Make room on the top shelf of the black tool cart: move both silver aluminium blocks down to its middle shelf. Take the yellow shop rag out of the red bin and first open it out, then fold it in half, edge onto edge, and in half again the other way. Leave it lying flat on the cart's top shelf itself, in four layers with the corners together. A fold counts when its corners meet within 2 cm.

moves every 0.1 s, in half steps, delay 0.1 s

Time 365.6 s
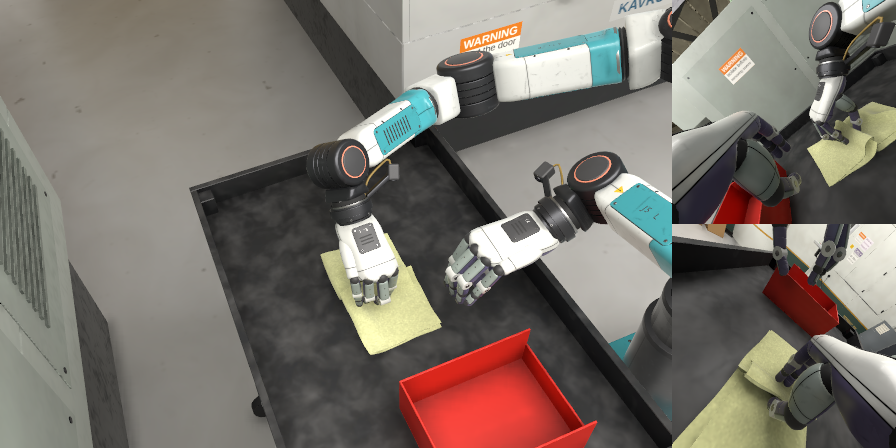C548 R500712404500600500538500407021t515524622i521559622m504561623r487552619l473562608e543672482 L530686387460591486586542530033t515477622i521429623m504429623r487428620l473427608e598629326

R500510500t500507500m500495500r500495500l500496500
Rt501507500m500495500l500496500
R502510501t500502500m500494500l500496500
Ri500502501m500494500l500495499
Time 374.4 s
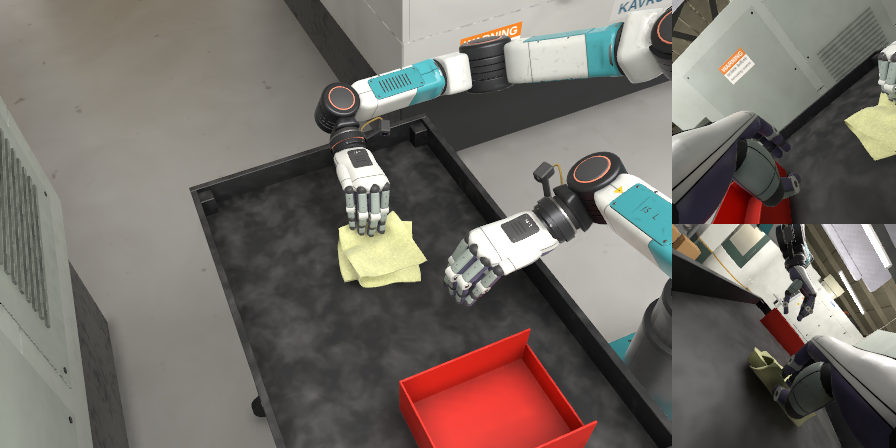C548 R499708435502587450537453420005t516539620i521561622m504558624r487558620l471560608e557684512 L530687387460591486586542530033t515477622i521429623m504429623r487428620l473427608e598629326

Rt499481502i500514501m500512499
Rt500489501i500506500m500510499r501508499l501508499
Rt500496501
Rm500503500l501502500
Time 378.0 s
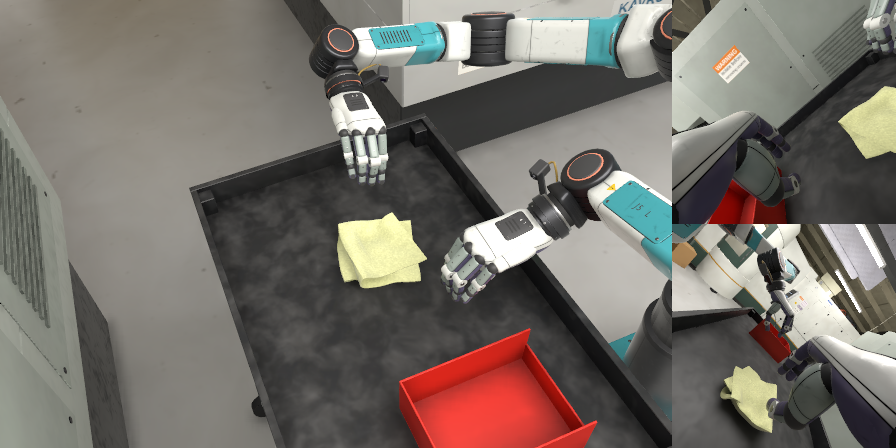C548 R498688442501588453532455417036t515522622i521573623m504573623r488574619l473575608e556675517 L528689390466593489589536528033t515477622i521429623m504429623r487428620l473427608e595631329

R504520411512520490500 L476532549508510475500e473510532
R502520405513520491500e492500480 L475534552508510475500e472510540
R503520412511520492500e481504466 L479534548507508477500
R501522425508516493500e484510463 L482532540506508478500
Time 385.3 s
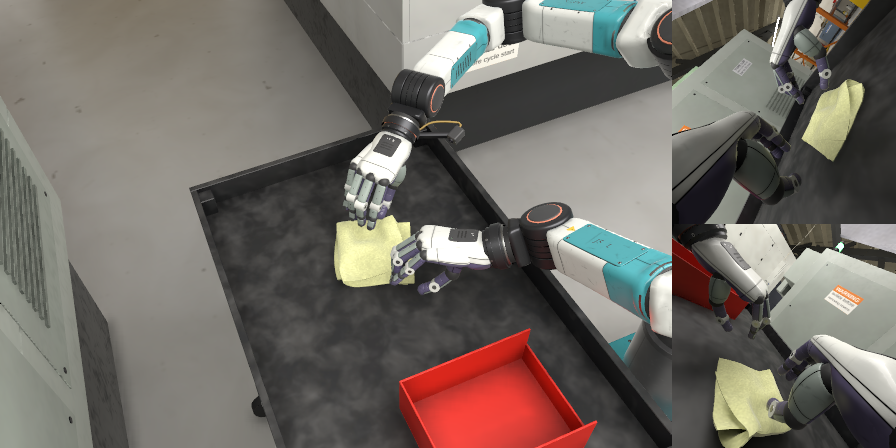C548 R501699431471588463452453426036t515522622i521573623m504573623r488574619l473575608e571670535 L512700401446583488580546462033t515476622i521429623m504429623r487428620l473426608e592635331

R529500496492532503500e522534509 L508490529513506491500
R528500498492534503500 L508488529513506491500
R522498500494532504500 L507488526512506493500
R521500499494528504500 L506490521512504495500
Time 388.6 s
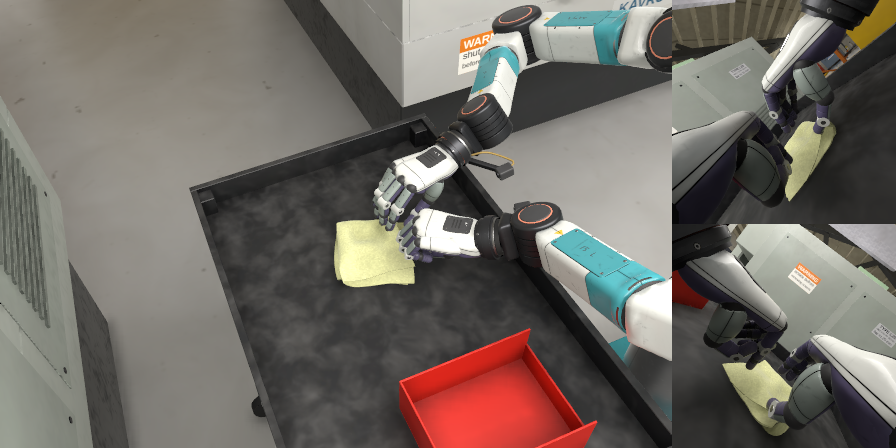C548 R510704431455584469431446453036t515522622i521573623m504573623r488574619l473575608e577685535 L513707417448585511578552466000t521455580i518450619m506463588r491469578l480468571e589649333

R499520502 L500524504502500501500
R502518501 L501520503
hold
R500502500
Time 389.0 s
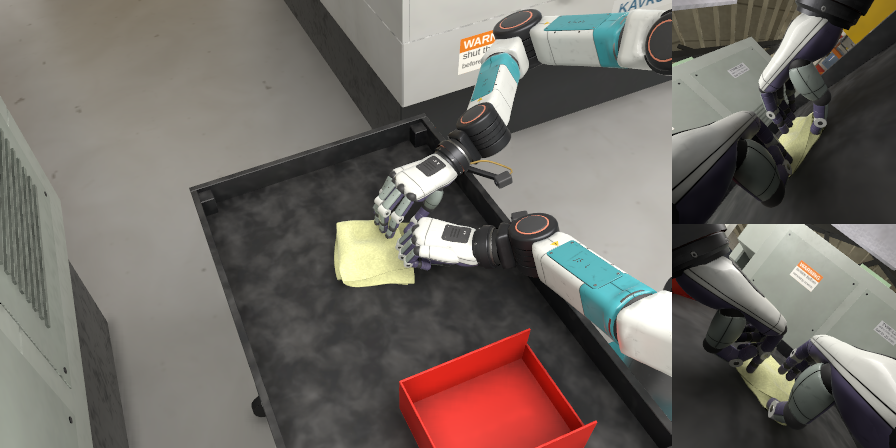C548 R509708431455584469431446453036t515522622i521573623m504573623r488574619l473575608e578687534 L513712418448584511578553466000t521455580i518450619m506463588r491469578l480468571e589654334

hold
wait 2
Rt500501500i500499501m500498500r500498500l500499500
R500502500t500504499i500501500m500499500r500496500l500497500
R500504500t501509498i500497500m500498500r500495500l500495500
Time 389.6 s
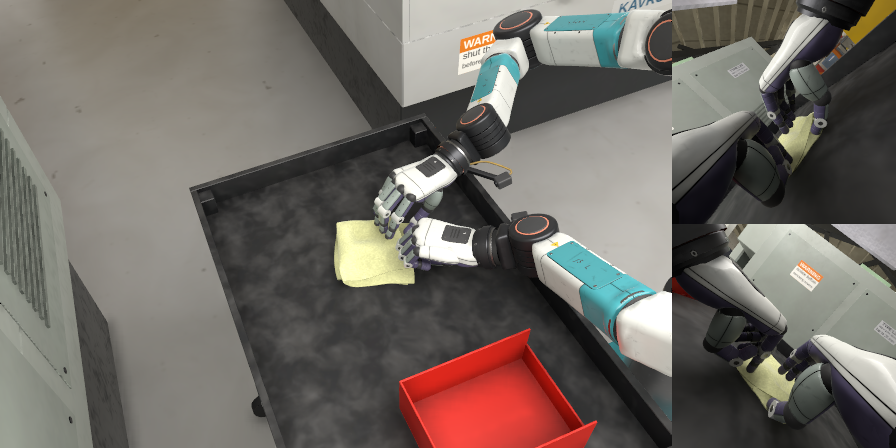C548 R509708431455584469431446453034t515523622i521573623m504572623r488572619l473574608e578687534 L513712418448584511578553466000t521455580i518450619m506463588r491469578l480468571e589654334

R503504499t500501500i500498500r499500500l500500501
R503504499t500497500r500502500
R500504500
R500504500m500501500
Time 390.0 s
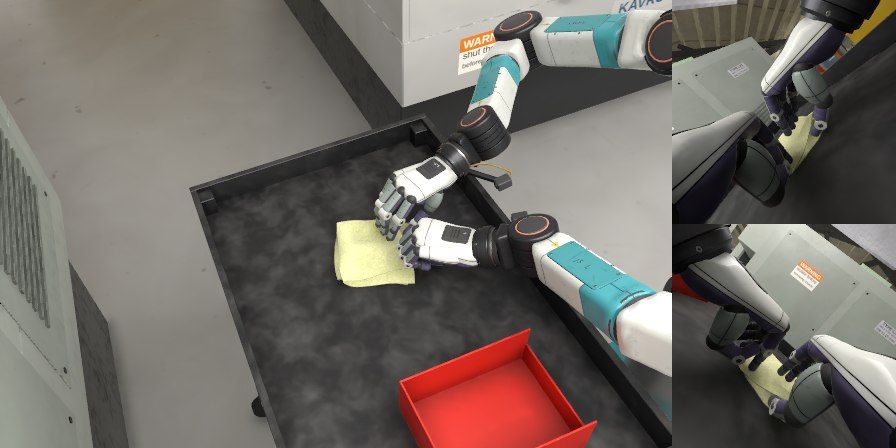C548 R509709431455584469431445453031t515526621i521571623m504571623r487572619l472574608e579687534 L513712418448584511578553466000t521455580i518450619m506463588r491469578l480468571e589654334

R500506500t499497501
L500500500
Rt499496502
Rt499494502
hold
Rt500493502
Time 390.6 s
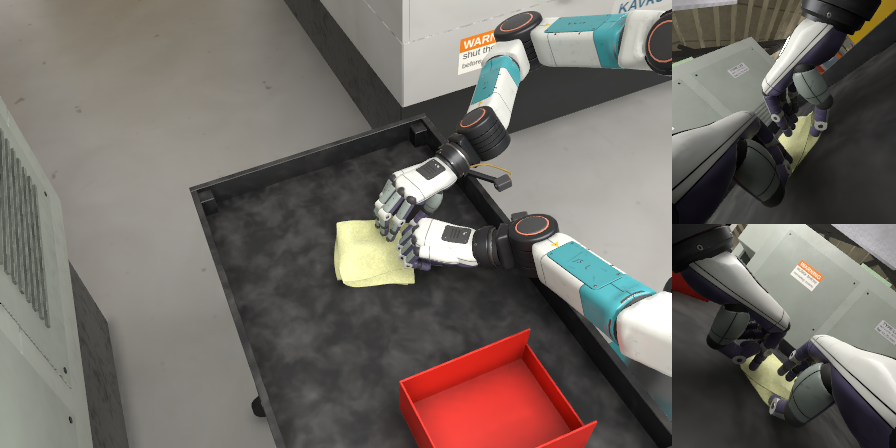C548 R509709431455584469431445453030t515526622i521571623m504572623r488572619l472574608e579687534 L513712418448584511578553466000t521455580i518450619m506463588r491469578l480468571e589654334

Rt500492502
hold
R500506500t499491501 L500500500
hold
Rt499490501 L501500498
R499504502 L501500494
Rt499489502 L500500491
L499502488
Rt499489502 L500502487
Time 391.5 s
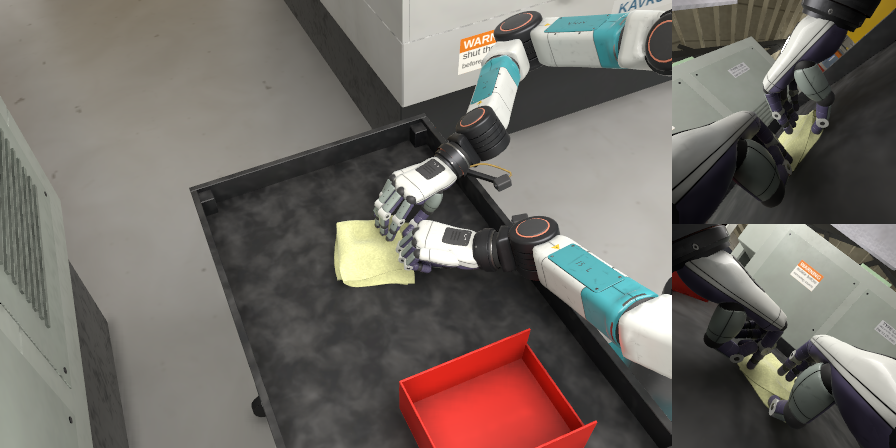C548 R509709431455584469431445453031t515525622i521571623m504572623r488572619l472574608e579687534 L513712416448584511578553466000t521455580i518450619m506463588r491469578l480468571e590654332

R502506501 L499500484
Rt499489502 L499500484
R502504501t499488502 L500502487
L500502487
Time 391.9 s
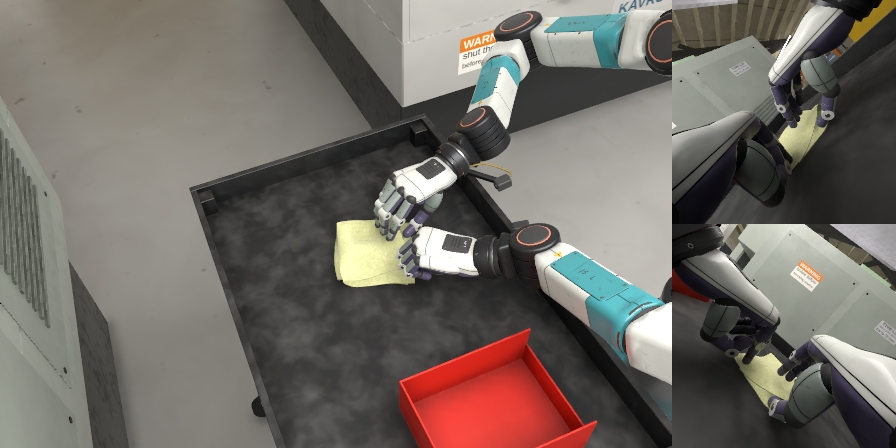C548 R509709431455584469431445453032t515525622i521571623m504572623r488572619l472574608e579687534 L513712413448584511578553466000t521455580i518450619m506463588r491469578l480468571e591654330

L499502488
L500500491
L500500496
L500500500
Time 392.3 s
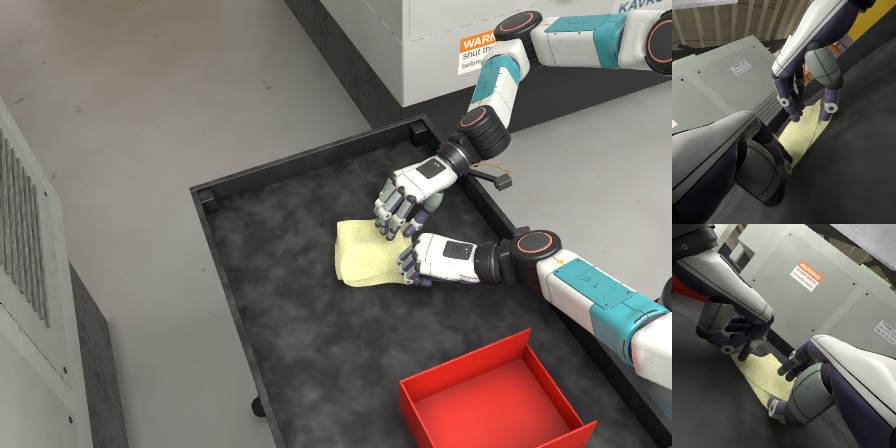C548 R509708431455584469431445453033t515524622i521571623m504572623r488572619l472574608e579687534 L512713411448584511578553466000t521455580i518450619m506463588r491469578l480468571e592655329

hold
R500504500t500488501
hold
hold
hold
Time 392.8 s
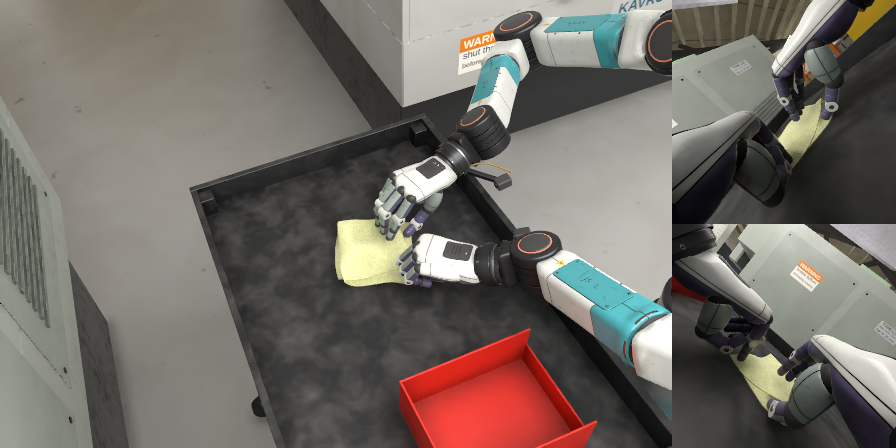C548 R509708431455584469431445453034t515522622i521571623m504572623r488572619l472574608e579687534 L512713411448584511578553466000t521455580i518450619m506463588r491469578l480468571e592655329

Rt499490501 L499484506
L498472513
Rt500491501 L498476526
L497490534
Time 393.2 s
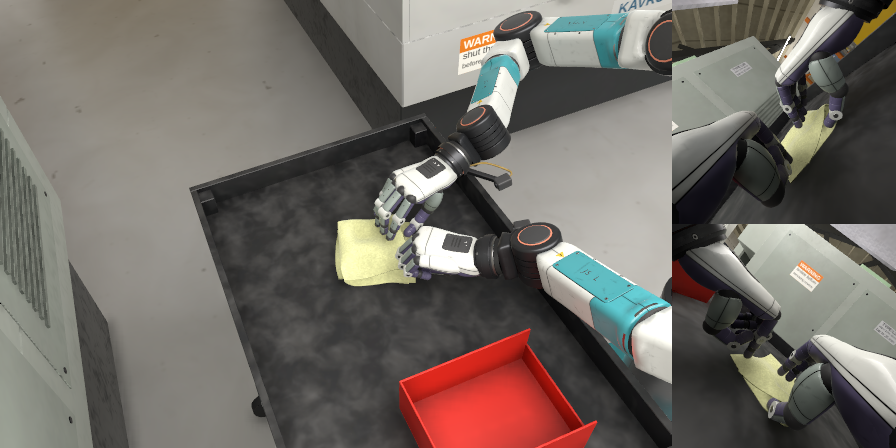C548 R509708431455584469431445453035t515522622i521571623m504572623r488572619l472574608e579687534 L512709414448584512578553466000t521455580i518450619m506463588r491469578l480468571e591652330

L494502530
R502504501t500492501 L497510521e489504519
L499516511
L501518503
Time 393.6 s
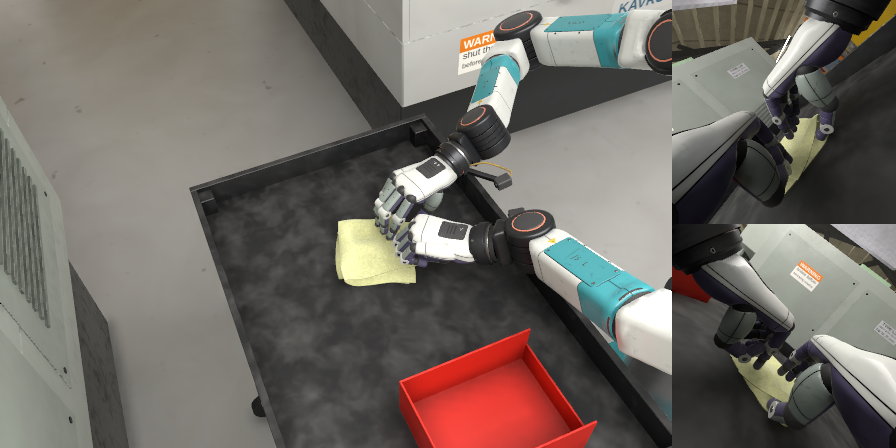C548 R509708431455584469431445453035t515522622i521571623m504572623r488572619l472574608e579687534 L511711419448584511578553466000t521455580i518450619m506463588r491469578l480468571e588654335

Rt499493501 L502512501
Rt499494501 L500502500
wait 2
Rt500494501 L500500500
Rt500495501 L500502500
L500504500i500501500
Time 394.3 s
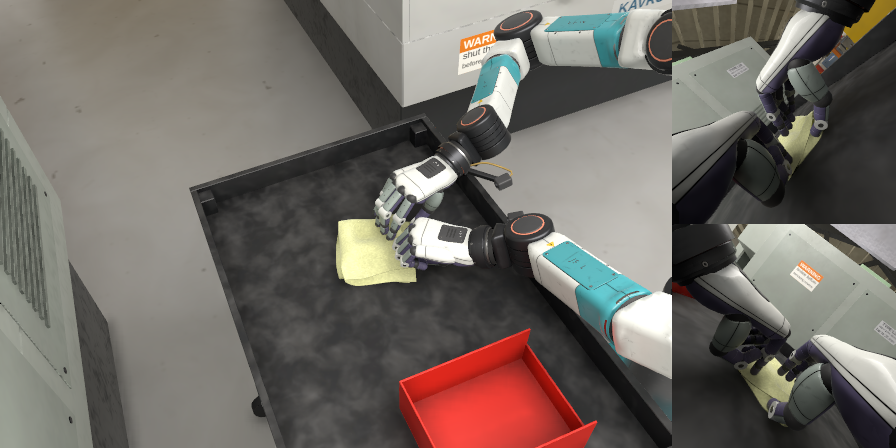C548 R510708431455584469431445453035t515522622i521571623m504572623r488572619l472574608e579687534 L511712419448584511578553466000t521455580i518450619m506463588r491469578l480468571e588655335

L500504500
Rt500495501
Rt500496501
R500506500 L500504500
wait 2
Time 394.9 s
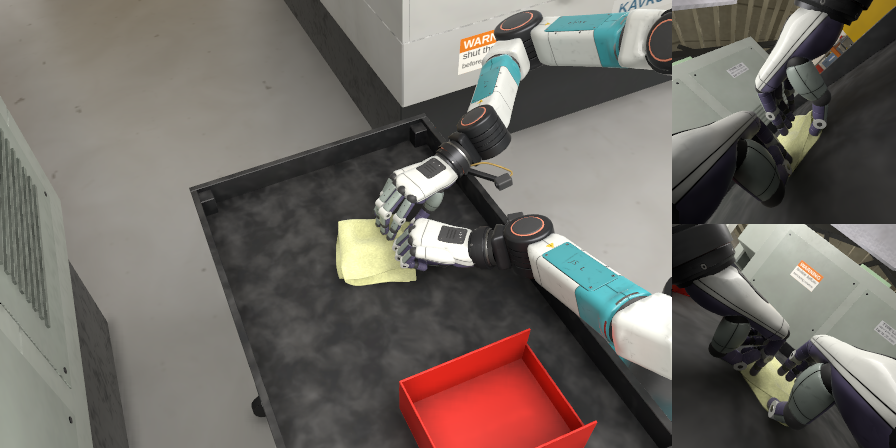C548 R510708431455584469431446453034t515523622i521571623m504572623r488572619l472574608e579687534 L511713419447584511578553466000t521455580i518450619m506463588r491469578l480468571e588656335

hold
Rt500496501
L501502498
L500502496i500502499
L498504490
L497504488
L498502486
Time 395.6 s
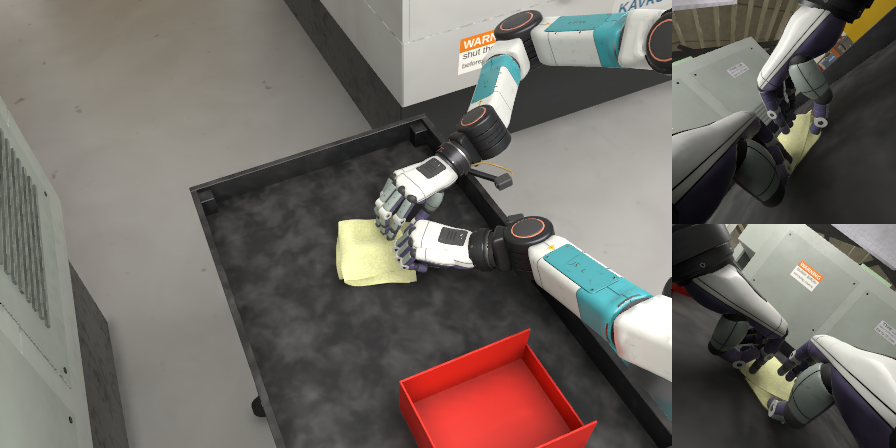C548 R510708431455584469431445453033t515524622i521571623m504572623r488572619l472574608e579687534 L511713417447584512578553466000t521455580i518450619m506463588r491469578l480468571e589656334

L498502486
L498502486
L499504484
L499502484i500502499
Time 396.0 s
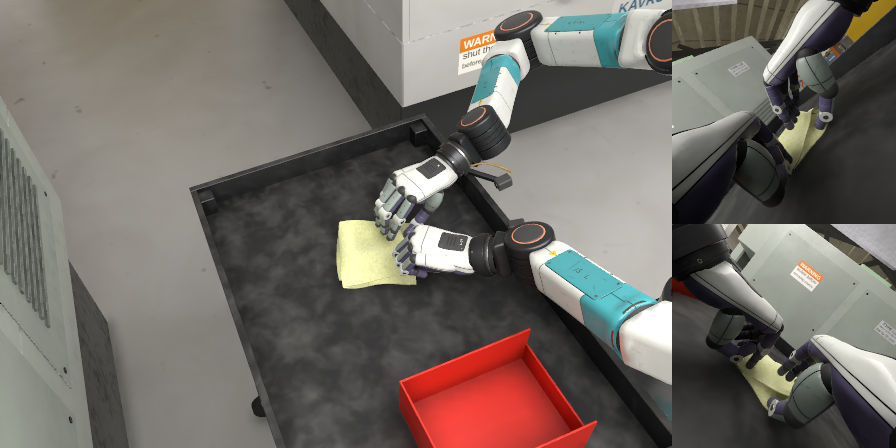C548 R510708431455584469431445453033t515524622i521571623m504572623r488572619l472574608e579687534 L511713415448584512578553466000t521455580i518450619m506463588r491469578l480468571e590656332

L498502486
L497504488
R499506502t499494501 L499504488
Li500502499
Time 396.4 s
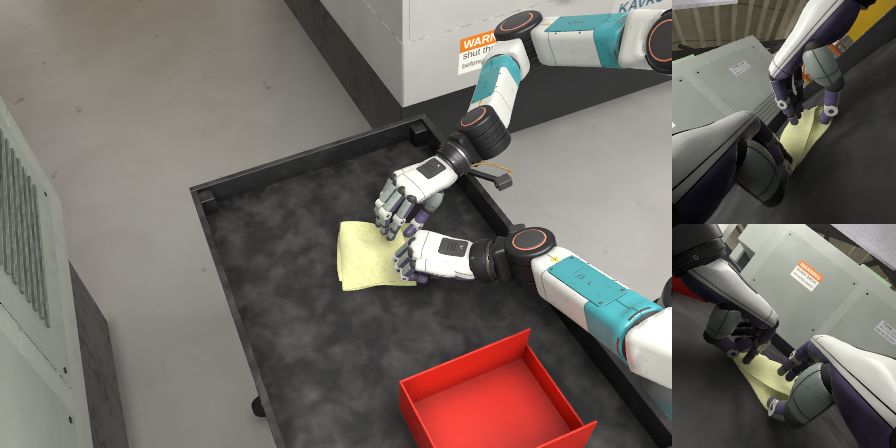C548 R510709431455584469431445453032t516524622i521571623m504572623r488572619l472574608e579687534 L511713412448584512578553466000t521455580i518451619m506463588r491469578l480468571e591656330

L498504495
Li501504498
Li501505498
Li501506498
R501490503t498493501 Li501507497
R504472506503498499500 Li501508496
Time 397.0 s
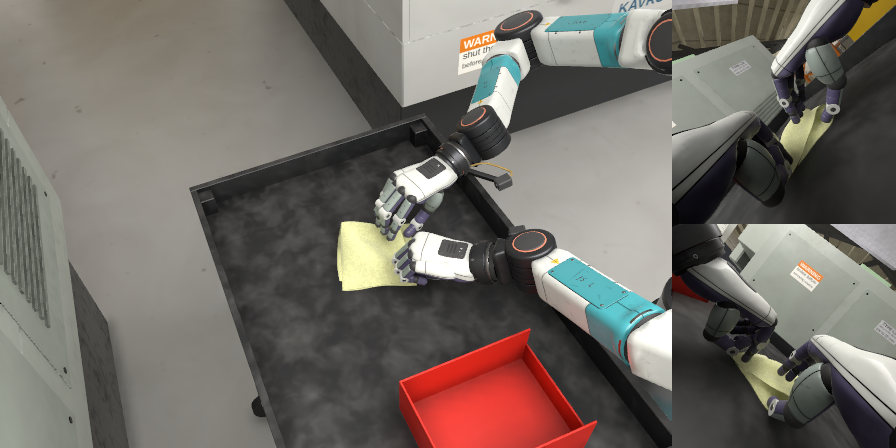C548 R510708431455584469431446453033t516524622i521571623m504572623r488572619l472574608e579687534 L511713412447584512578553466000t521455580i518453618m506463588r491469578l480468571e592656330

R500462509505492498500 Li502508496
R495464511511484496500t497497500 Li502508496
R488472512514478494500 Li501507497
R480480513517474493500t495498500 Li500508496
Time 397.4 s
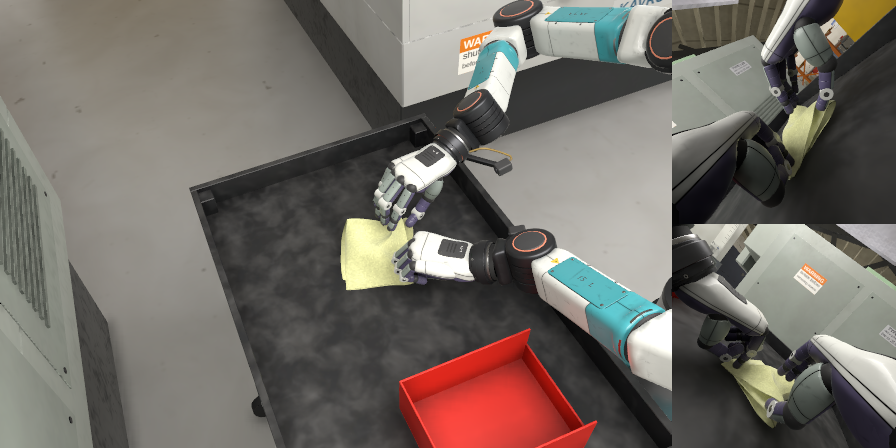C548 R509702433460587470434450444035t518521623i521571623m504572623r488572619l472574608e576677537 L511713412447584512578553466000t521455580i519457616m506463588r491469578l480468571e592656330

R477486515520472492500t494498500 L500506496i502508496
R477488515520470492500
R476490513518470491500t494498500
R478492509518470491500t500501500 Li501505498
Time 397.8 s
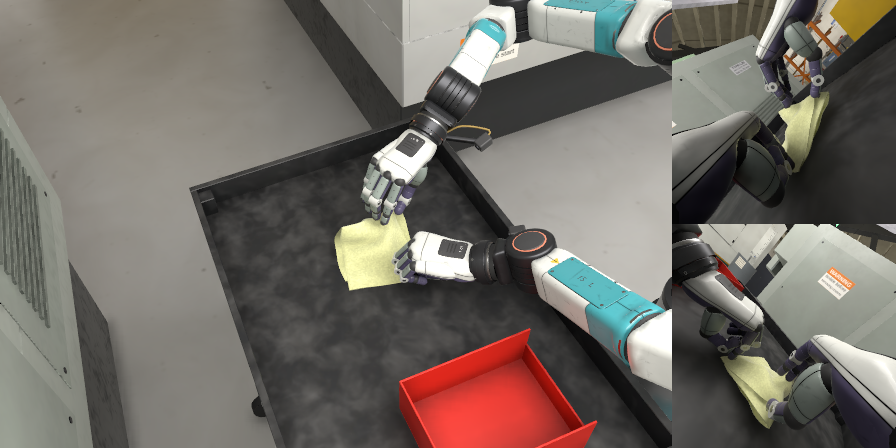C548 R505700436471593476445463425036t513520622i521571623m504572623r488572619l472574608e572670536 L511713412448584512578553466000t521456580i520461614m506464588r491469578l480468571e592656330

R479494507520470492500t502503500
R478494509520470492500t503503500
R479496507518470491500 Li500502499
R479494507518470491500 Lt500498499i500501499
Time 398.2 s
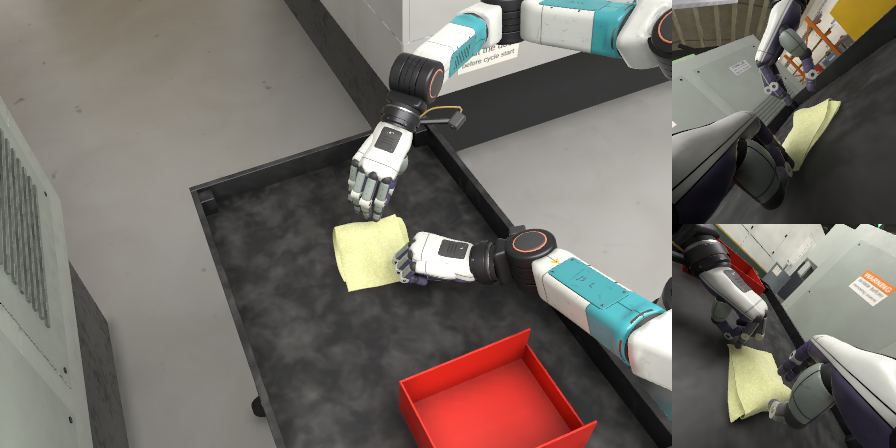C548 R500699438482597484462478410034t514523623i521571623m504572623r488572619l472574608e565670530 L511713412448584511578553466000t521457581i519458616m506464587r491469578l480468571e592656330

R479494507520470492500 Li500500499
R479496507520470492500 Li500500499
R479496507518470491500 Li500502499
R479496507517472493500
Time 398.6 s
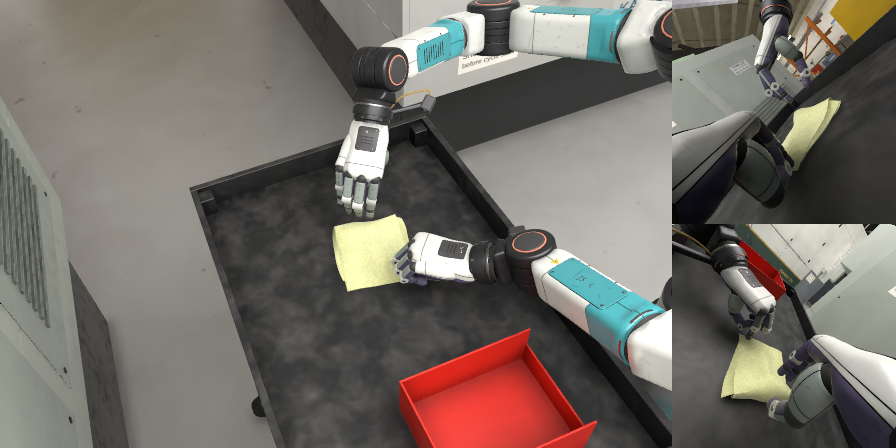C548 R496698440492600495483493402034t515523622i521571623m504572623r488572619l472574608e557670519 L511713412448584511578553466000t521456580i519457616m506464587r491469578l480468571e592656330

R481498506517474493500
R484500506517476493500
R486506502514478494500
R488514501511482496500
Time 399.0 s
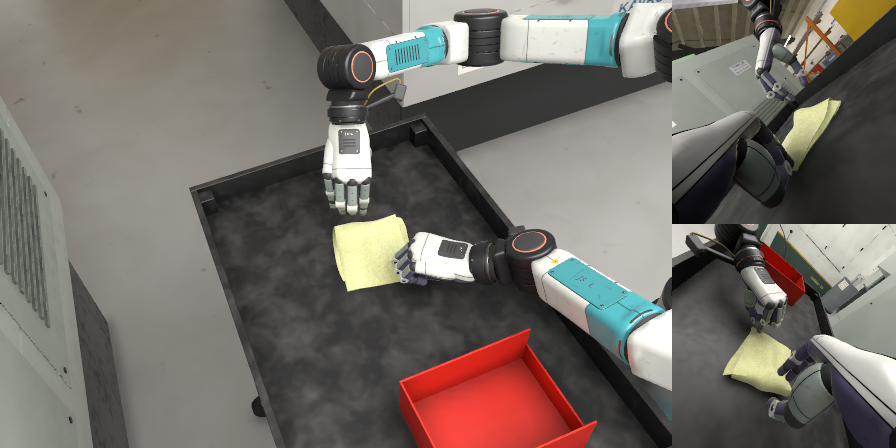C548 R492698442498600506503506400034t515523622i521571623m504572623r488572619l472574608e550668509 L511713412448584511578553466000t521456580i519458616m506464587r491469578l480468571e592656330

R496522500508488497500
R500528500
R500530500
R500528504e504504506 Li500501499
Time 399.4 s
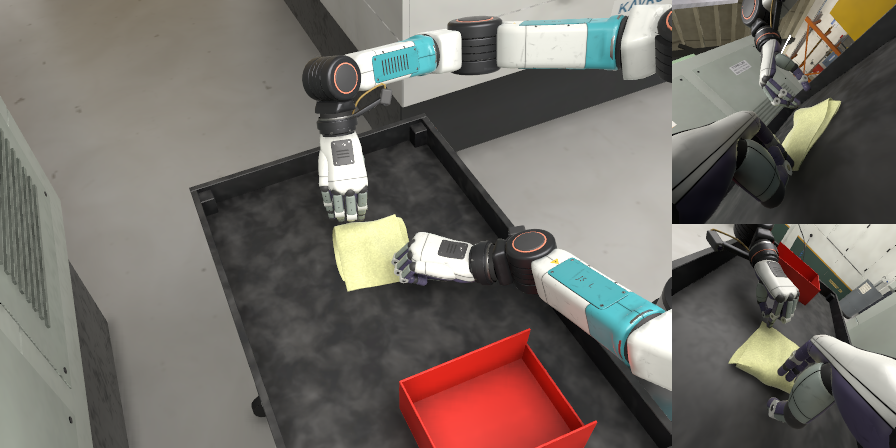C548 R491703442499599510511510401034t515523622i521571623m504572623r488572619l472574608e549670506 L511713412448584511578553466000t521456580i519458616m506464587r491469578l480468571e592656330

R499524506
R498520508 Li500501500
R500522509
R499524511
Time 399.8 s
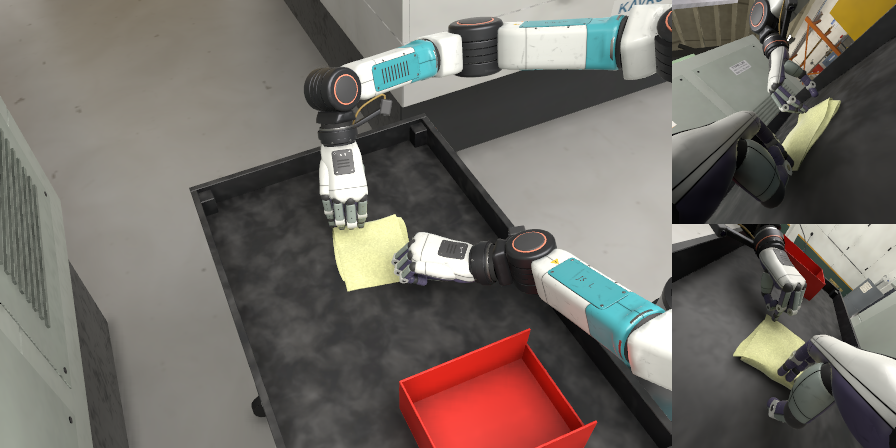C548 R491708443499599510511510401033t515523622i521570623m504571622r488572619l472574608e550671508 L511713412448584511578553466000t521456580i519457616m506464587r491469578l480468571e592656330

R498518508i500501500 Li500502499
Li500502498
Li500501499
hold
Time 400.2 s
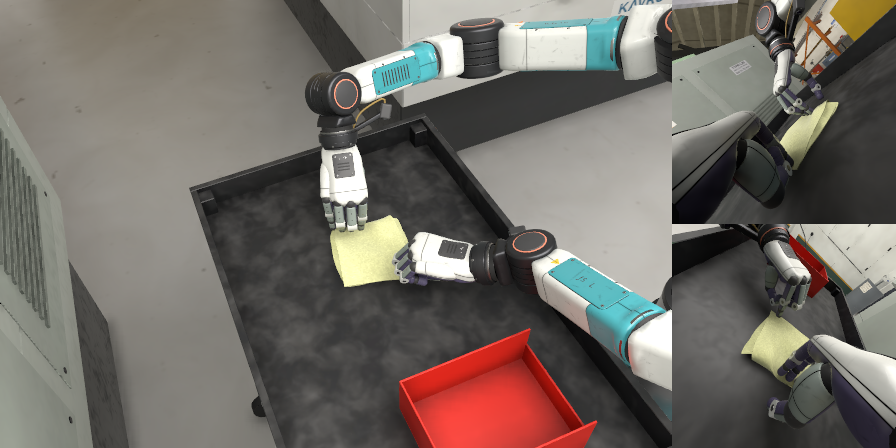C548 R491711444499600510511510401033t515523622i521571623m504572622r488572619l472574608e551672508 L511713411448584511578553466000t521456580i519456617m506464587r491469578l480468571e592656330

hold
R499484502m499500501 L504482491i500502499
R501466503 L505464480497502501500i500503499
R505454504494504499500 L500454473488502505500i500499501
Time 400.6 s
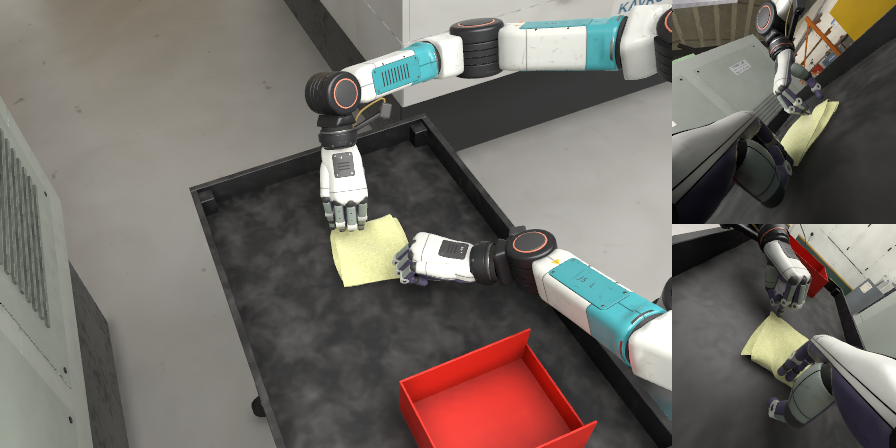C548 R490708444499599510511510401033t515523622i521571623m504572623r488572619l472574608e550670508 L511711410448584511578553466000t521456580i519457616m506464587r491469578l480468571e593653328

R508456511487506500500 L493458472479502507500i499496502e504444497
R508468515484506501500m501500500 L485470475471504508500i499496502e499442506
R509478518480508499500 L480482477468504511500i499497501e493456514
R510486516479510501500 L478488476467504513500i500498501
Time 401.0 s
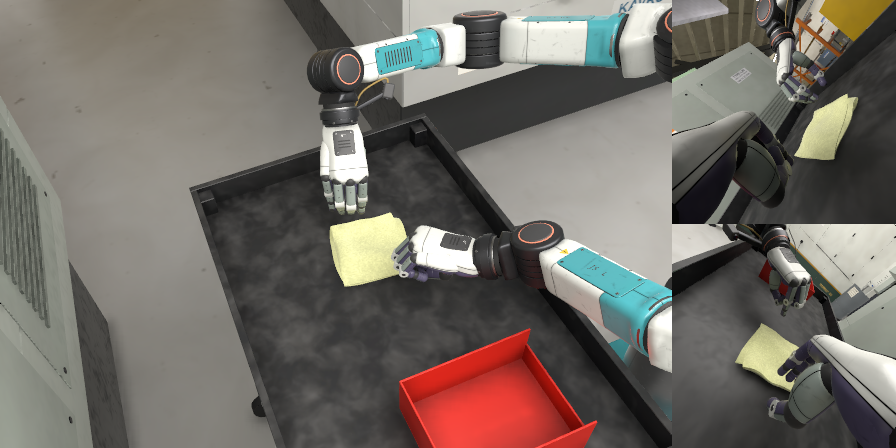C548 R492700446499600500507500400034t515523622i521571623m504572623r488572619l472574608e554670515 L509703404443582498574550455000t521456580i518453618m506464587r491469578l480468571e593642328

R509490518479508501500 L479494479465504512500i500498501
R511488519478508500500 L478492481465504512500
R512492517479508498500 L478496481466504510500
R510494516479508498500 L478496481465504512500
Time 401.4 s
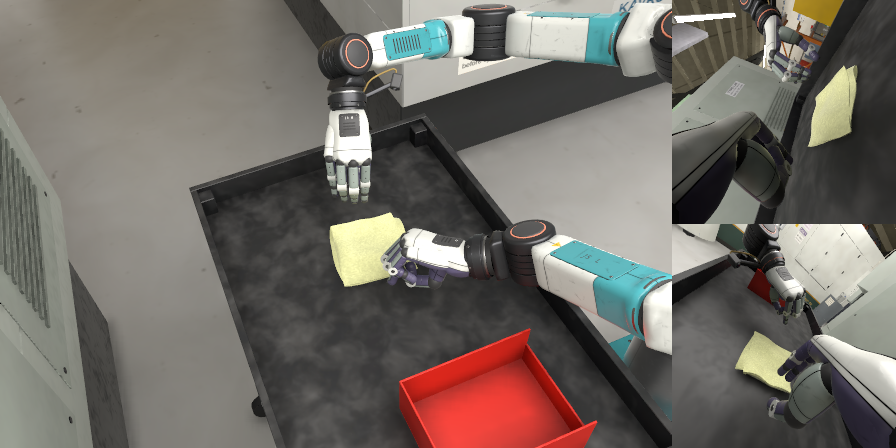C548 R494698450498599484500484401034t515523622i521571623m504572623r488572619l472574608e560672523 L504701398435573480568543440000t521456580i518451619m506464587r491469578l480468571e591637333

R509492518480508499500e530496535 L479496479465504512500e490476524
R512492517480508499500 L480494481468504511500e492474525
R510494516480508499500 L480494481470504512500e490486520
R509496513482508500500 L482502482473502509500e496504509
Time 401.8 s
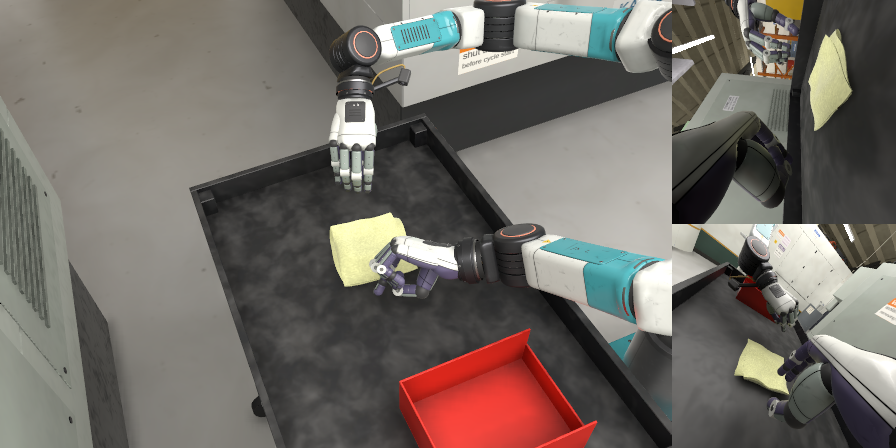C548 R496696453497595469493469405034t515523622i521571623m504572623r488572619l472574608e566672530 L499700393428560465562532428000t521456580i518451619m506464587r491469578l480468571e589632337

R507494512486506502500 L485504486477502506500e496520498
R506496510489504499500 L489512490481502506500e495530497
R505496504492502498500 L495518493488502505500e494530499
R501500503 L497516496
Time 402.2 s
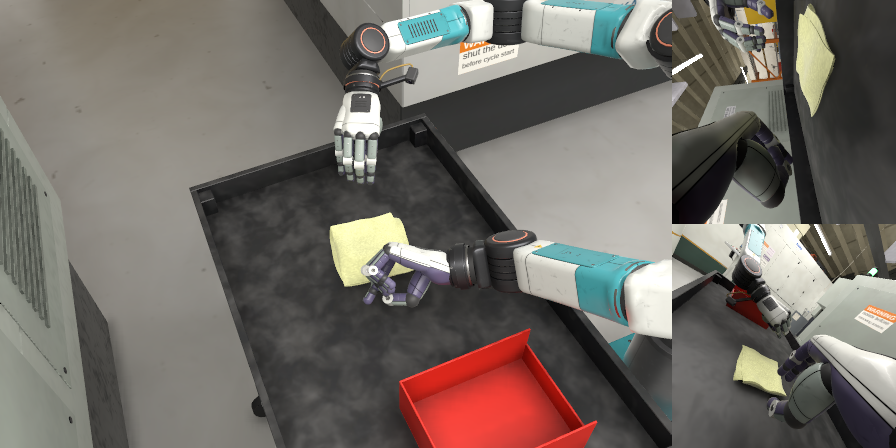C548 R498695455495591460489459409034t515523622i521571623m504572623r488572619l472574608e570672534 L495701390425550457559523423000t521456580i518451619m506464587r491469578l480468571e588638337

hold
hold
hold
hold
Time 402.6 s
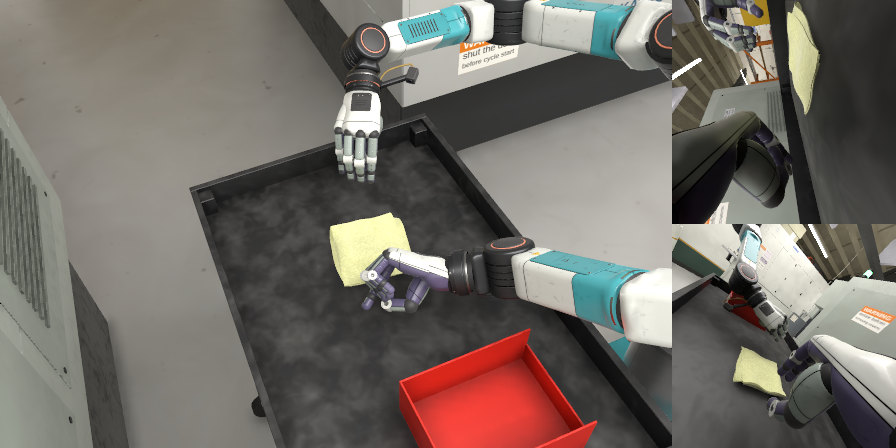C548 R497695455496591459489459410034t515523622i521571623m504572623r488572619l472574608e570672534 L495703390424549457559523422000t521456580i518451619m506464587r491469578l480468571e588638337

hold
L503496517499498502500e496514505
L502494537500496504500e491528509
L501492552500496504500e485542517
L501494561500496504500e482552523
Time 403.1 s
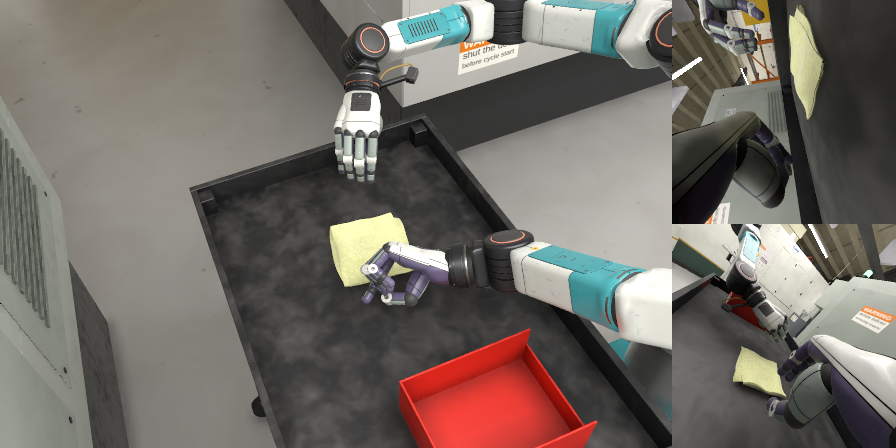C548 R498695455496591459489459410034t515523622i521571623m504572623r488572619l472574608e570671534 L495702395424548455560524423000t521456580i518451619m506464587r491469578l480468571e586644339

L501494565500496504500e483546530
L502496568500496504500e479530543
L503498562e479516548
R502500501500502500500 L504504555e482510542
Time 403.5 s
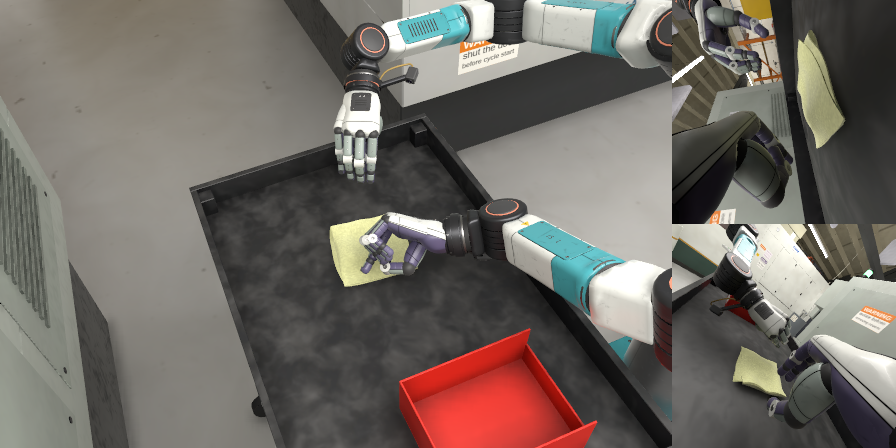C548 R498695455496591459490459410034t515523622i521571623m504572623r488572619l472574608e570671534 L495701409424546453561525425000t521456580i518451619m506464587r491469578l480468571e582651348

L501500543e487506536
L501502534e491506527
L502500519
hold
